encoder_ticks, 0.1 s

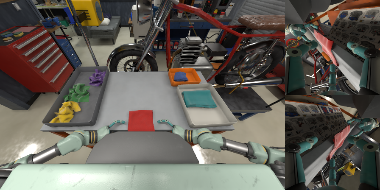R joints 13 63 -66 128 58 -13 -18, 284 -104 890, 29 83 -47, 16 44 88, 88, tips 0 -52 146, 45 26 146, -45 26 147. L joints -9 59 -39 128 80 -26 -37, 280 119 890, 31 -83 -47, -17 44 -88, 88, tips 0 52 146, 45 -26 146, -45 -26 147. Torso joints 461. Base. Head 0 52. Camera 98 0 1489, 61 0 -79, 0 -100 0
2191,2770,1292,3508,2703,1894,1848,88,0,-52,146,45,26,146,-45,26,147,1950,2718,1599,3510,2959,1753,1623,88,0,52,146,45,-26,146,-45,-26,147,461,0,0,2048,2048,2639

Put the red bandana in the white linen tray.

2162,2719,1340,3510,2669,1828,1904,88,0,-53,146,45,26,147,-46,26,147,1963,2669,1602,3509,2902,1705,1692,88,0,52,146,45,-27,146,-45,-26,147,461,0,0,2048,2047,2639
